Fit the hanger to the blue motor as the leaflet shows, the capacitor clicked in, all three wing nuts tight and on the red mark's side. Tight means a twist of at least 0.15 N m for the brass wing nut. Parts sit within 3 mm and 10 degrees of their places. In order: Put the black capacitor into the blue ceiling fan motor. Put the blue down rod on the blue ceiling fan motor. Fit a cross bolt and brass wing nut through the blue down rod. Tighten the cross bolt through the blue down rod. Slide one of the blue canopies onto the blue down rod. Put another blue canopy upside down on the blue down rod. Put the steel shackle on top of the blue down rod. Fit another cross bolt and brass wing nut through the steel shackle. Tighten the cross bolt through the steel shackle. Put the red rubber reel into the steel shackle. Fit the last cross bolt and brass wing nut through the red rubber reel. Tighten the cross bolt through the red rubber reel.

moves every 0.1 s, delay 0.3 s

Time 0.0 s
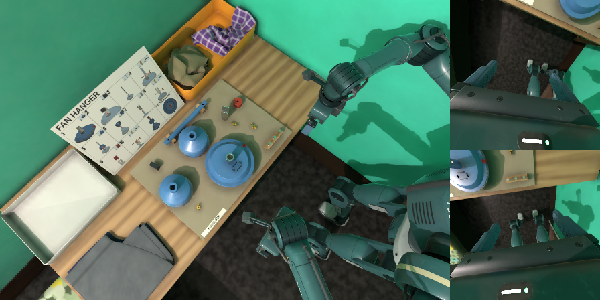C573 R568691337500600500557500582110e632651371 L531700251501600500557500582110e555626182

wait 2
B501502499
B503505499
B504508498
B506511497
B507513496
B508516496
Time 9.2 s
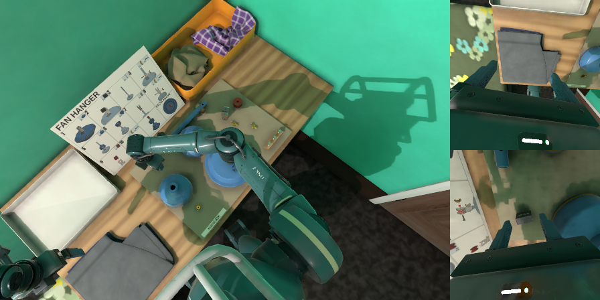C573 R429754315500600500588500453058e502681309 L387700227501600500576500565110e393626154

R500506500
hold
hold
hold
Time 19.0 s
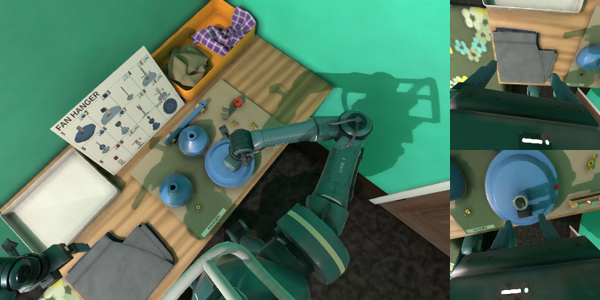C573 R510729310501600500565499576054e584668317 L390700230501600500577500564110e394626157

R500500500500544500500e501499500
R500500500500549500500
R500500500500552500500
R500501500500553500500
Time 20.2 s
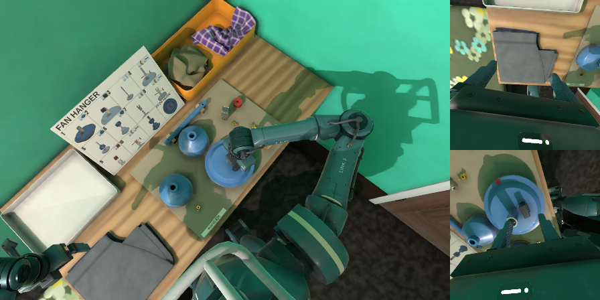C573 R510727310502600500553499415054e583667317 L390700230501600500577500564110e394627157

R500500500501553500500
R500500500501552500500e500498500
R500500500500552500500
R500500500500553500500
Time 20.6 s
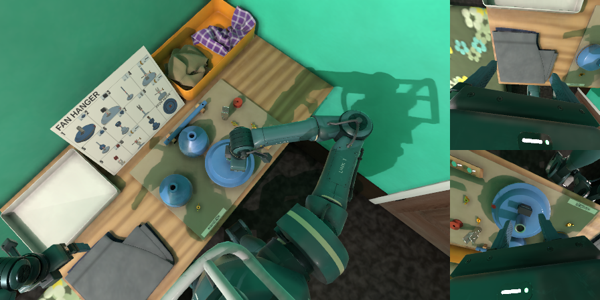C573 R510727310501600500480500402054e584668317 L390700230501600500577500564110e394627157

R500501500500552500500
R500500500501552500500
R499497502501542501500
R495493506501524502500
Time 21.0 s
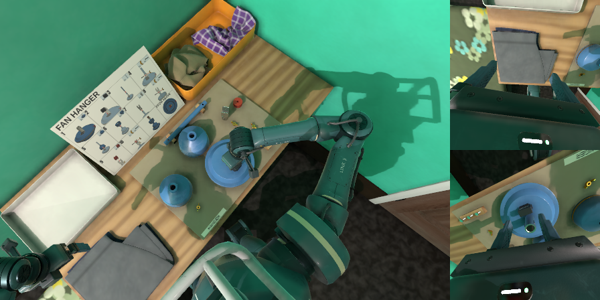C573 R510727310501600500418501442054e584668317 L390700230501600500577500564110e394626157

R489490515502513503500
R481488526503511504500e491496505
R475491535504514506497e485495507
R470498541504516508507
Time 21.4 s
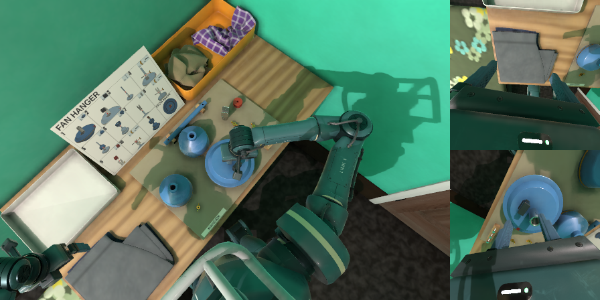C573 R509725312500600501401500489054e584668317 L390700230501600500577500564110e394626157

R469506543504516508500
R470512543504516508500
R470517542504516509496
R470520542504516510500
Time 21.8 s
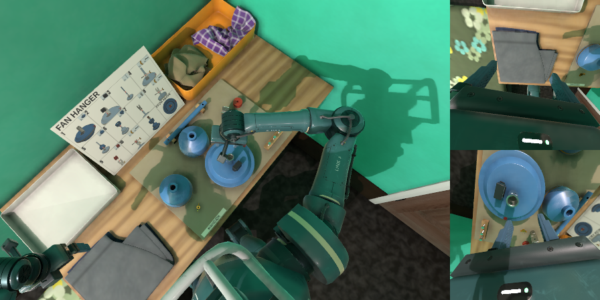C573 R498723327492599507401491509051e578667319 L390700230501600500577500564110e394627157

R471522540503516510500
R471525539503516510500
R472527537502516510500
R472529536502516510500
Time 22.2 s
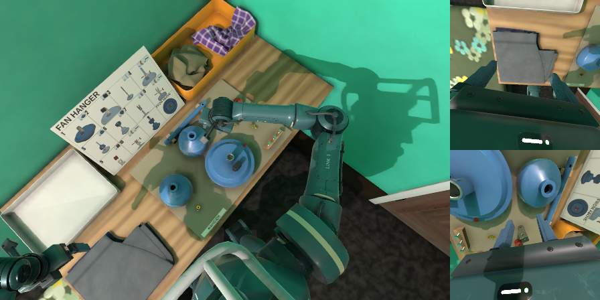C573 R486730345482597515407478531047e570671322 L390700230501600500577500564110e394627157

R475529531502514510503
R480526524501512509500
R486520517501509507496e487509498
R491514511501506505500
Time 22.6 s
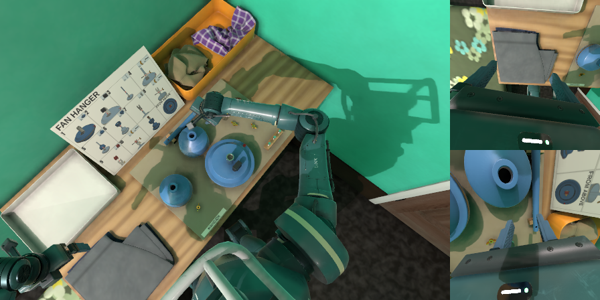C573 R476740358474594522419467548047e560678323 L390700230501600500577500564110e394627157

R494508506
R497505503500501501500
hold
hold
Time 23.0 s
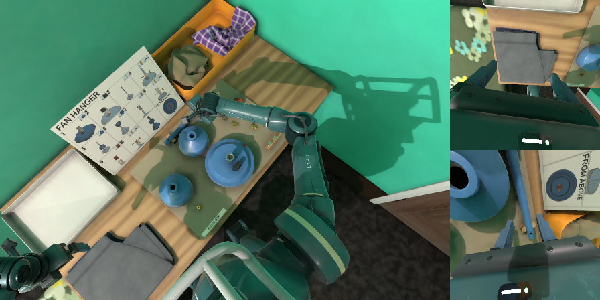C573 R469749367468591527431458559046e553682322 L390700230501600500577500564110e394626157

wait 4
R499503501
R498506502
R496511503
R495515504
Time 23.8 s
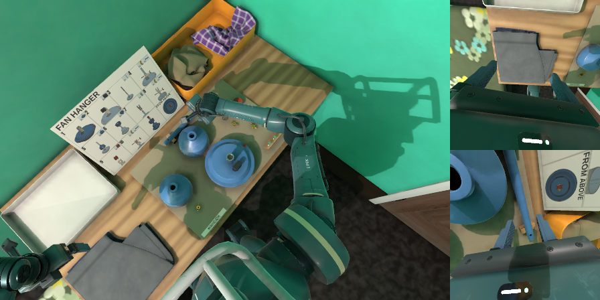C573 R468749367468591527431458559046e552683322 L390700230501600500577500564110e394626157

R493517504
R494517505501499500500
R494515504
R496511504
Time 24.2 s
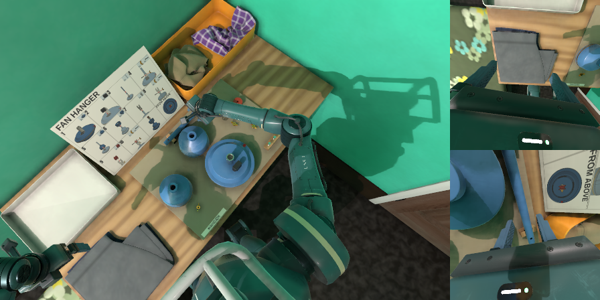C573 R467754368468591527431458559046e550685322 L390700230501600500577500564110e394626157

R497506502
R498506502
R498506502500500501460
R498506502500500501460
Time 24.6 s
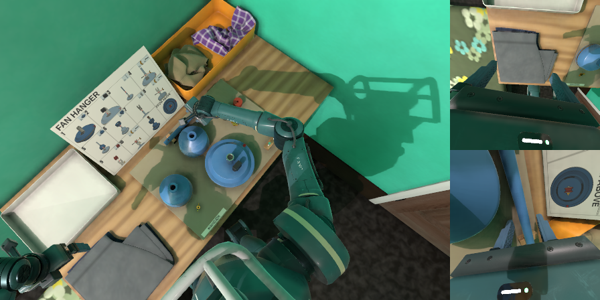C573 R465759370468591527430458558046e545688321 L390700230501600500577500564110e394626157

R498505502500500501460
hold
hold
hold
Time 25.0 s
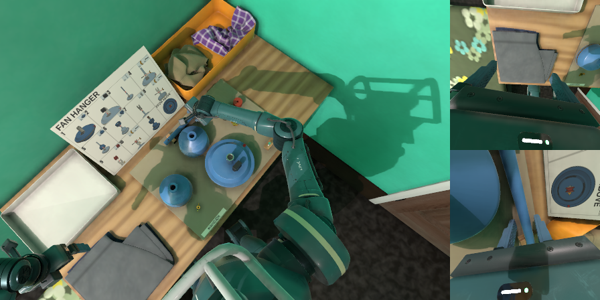C573 R465760370468591527430458558032e545688320 L390700230501600500577500564110e394626157

hold
hold
R500497500
R500493500
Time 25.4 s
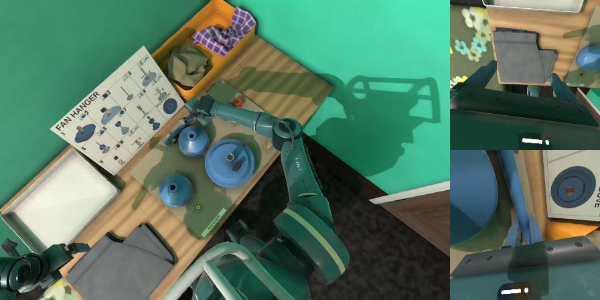C573 R464760371468591527430458558018e544689320 L390700230501600500577500564110e394626157

R500485500
R502478501
R508471503497501501500
R517468505493501501500
R526465505489500502500
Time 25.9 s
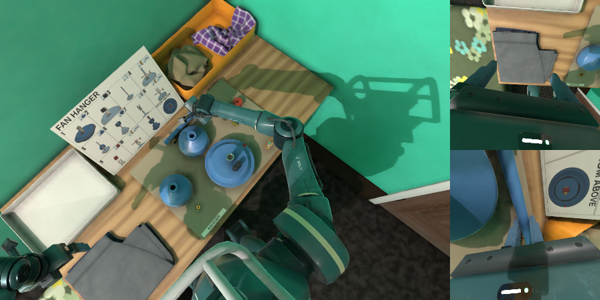C573 R465757370468591527430458558018e545687321 L390700230501600500577500564110e394626157

R532462504487500503500
R535460501486501504500
R536460497486501504500
R535461491486501505500
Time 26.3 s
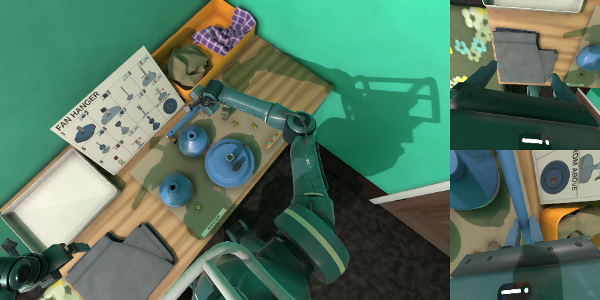C573 R471745372467592519431462562018e552682322 L390700230501600500577500564110e394626157

R535461486486501506500
R534461481485500507500
R532463476485500508500
R529466472484499510500
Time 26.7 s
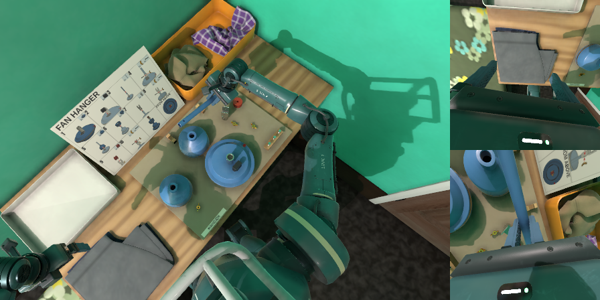C573 R487727370460592500435472570018e565676322 L390700230501600500577500564110e394626157

R526469469484499511500
R522473467483499512500
R519477465483499512500
R514482465484499512500
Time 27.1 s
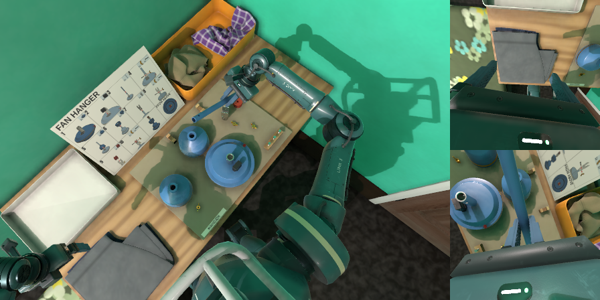C573 R500712360449584481438479575018e579672318 L390700230501600500577500564110e394626157

R510485466485498512500
R506489466484498512500
R503492468484498512500
R500495468485498513500
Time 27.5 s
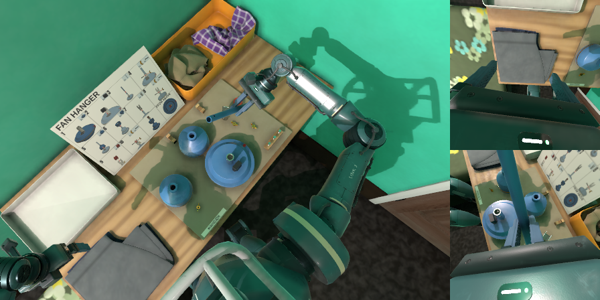C573 R507703345436567464440485579018e592670312 L390700230501600500577500564110e394626157

R498498470485498513500
R496501472485498513500
R494503473485498513500
R492504475486498512500
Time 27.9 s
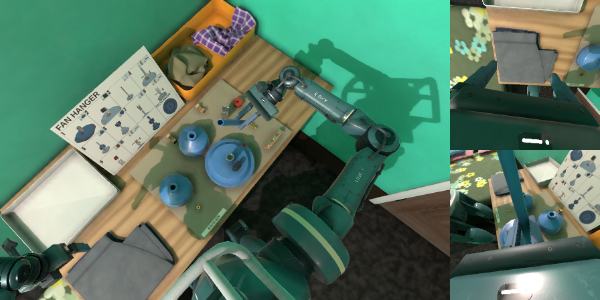C573 R508700332427545449440491579018e599668306 L390700230501600500577500564110e394626157

R491505477486498512500
R491507479487498512500
R491509483488498510500
R493512488492498507500e492510505
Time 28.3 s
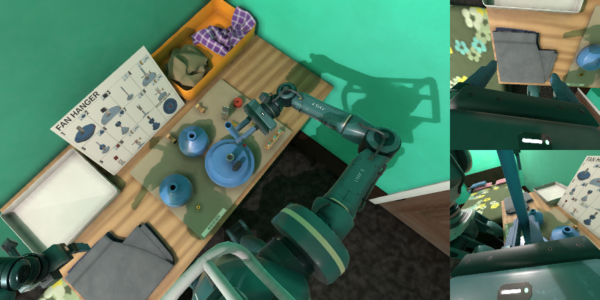C573 R505702321422520440439497579018e601669305 L390700230501600500577500564110e394626157

R496514494496499504500
R499512498
R500511499
R500507500
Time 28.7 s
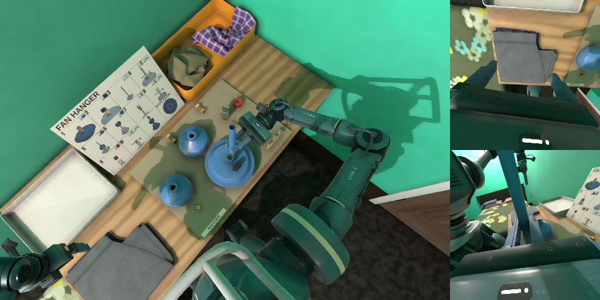C573 R501706315422501437437500578018e598674307 L390700230501600500577500564110e394626157

R500504500
hold
hold
hold
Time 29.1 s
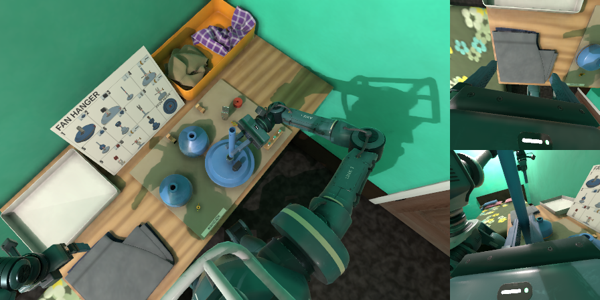C573 R501710315422500437437500578018e596676307 L390700230501600500577500564110e394626157

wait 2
R498500499498501501500
R497501498498502502500
R497502498498502502500
R499501499
hold
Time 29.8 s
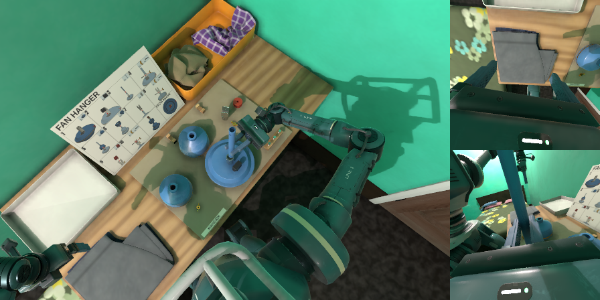C573 R501710314422498438438501578018e596676308 L390700230501600500577500564110e394626157

hold
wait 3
R500503500
R499506500
R499506499
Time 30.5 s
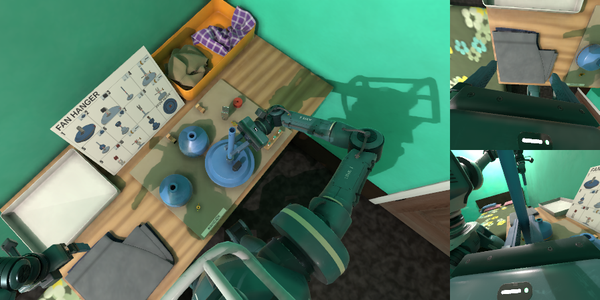C573 R500711314421497439439501579018e596677307 L390700230501600500577500564110e394626157

R500504500
R500503500
hold
hold
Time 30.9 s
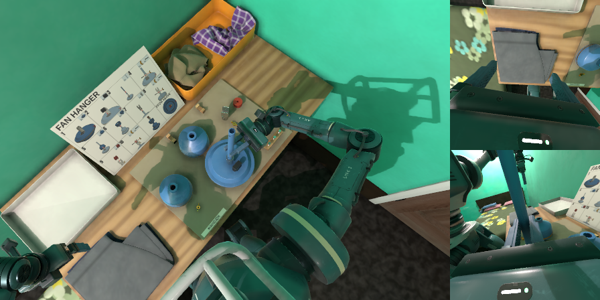C573 R500712314421497439439501579018e595678308 L390700230501600500577500564110e394626157

hold
R500506500
R500512500
R500515500
R500514500
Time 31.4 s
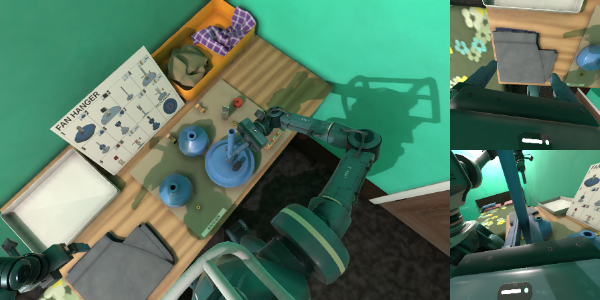C573 R500714314421497439439501579018e595678308 L390700230501600500577500564110e394626157

R500511499
R500508500
R500504500
R500502500
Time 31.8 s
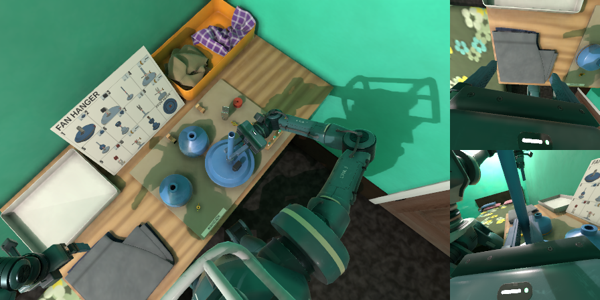C573 R500720314421497439439501579018e593681308 L390700230501600500577500564110e394626157

hold
hold
R500502500500500500514
R500502500500500500512
hold
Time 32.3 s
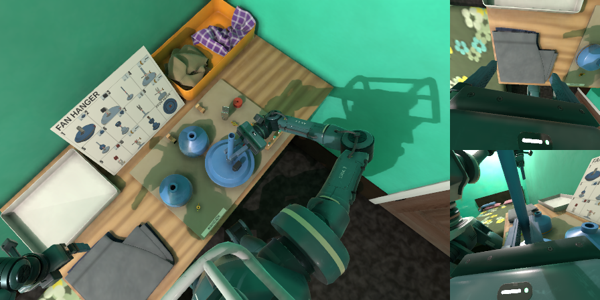C573 R500721314421497439439501579018e593682308 L390700230501600500577500564110e394626157

hold
R502500502500500500506
R506500504
R512500510500500500510
R520500516
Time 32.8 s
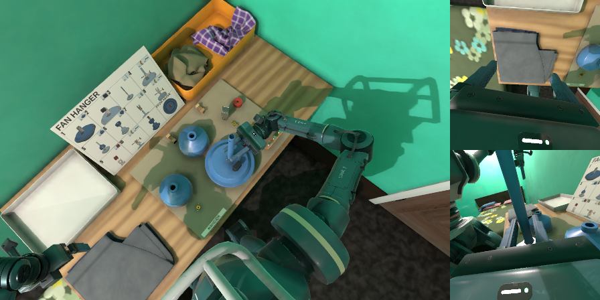C573 R500722314421497439439500579030e593682308 L390700230501600500577500564110e394626157

R525501521
R528502522
R523501518503500502500
R512500509508500506500
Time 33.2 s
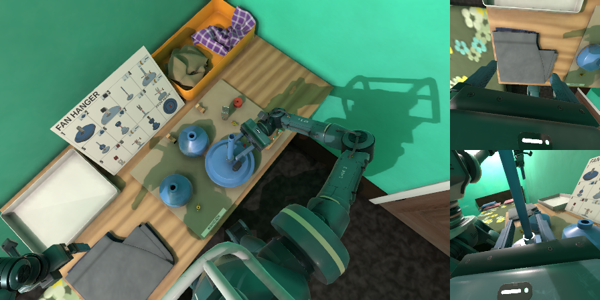C573 R505722318421497439439501579044e593682308 L390700230501600500577500564110e394626157

R502500502516500513500
R499501499526501521500
R499500500534502527500
R500500500538502530500
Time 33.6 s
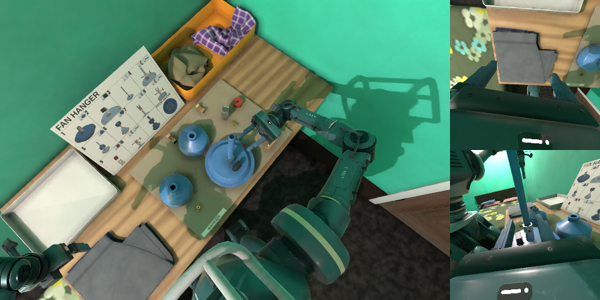C573 R514722325421497439439494579044e594682308 L390700230501600500577500564110e394626157

R500500500540502532500
R500500500541502532500
R500500500541502532500e501500499
R500500500540502532500
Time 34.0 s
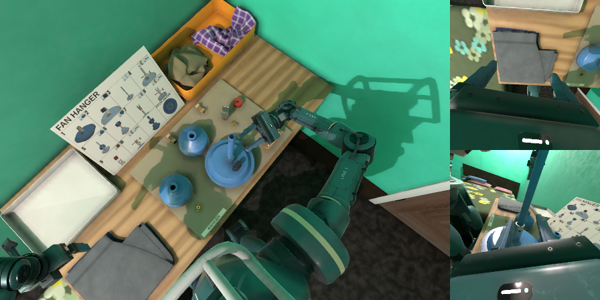C573 R514722325421497438452441565044e594683307 L390700230501600500577500564110e394626157

R500500500540502532500
R500500500540502532500
R500500500541502532500
R500500500541502532500
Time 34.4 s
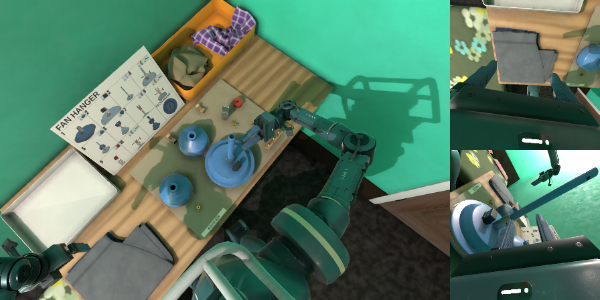C573 R514722325421497438491402517044e594684307 L390700230501600500577500564110e394626157

R501501501533502525500
R502502503519502512500
R505504508510504500500
R507506513509507495500
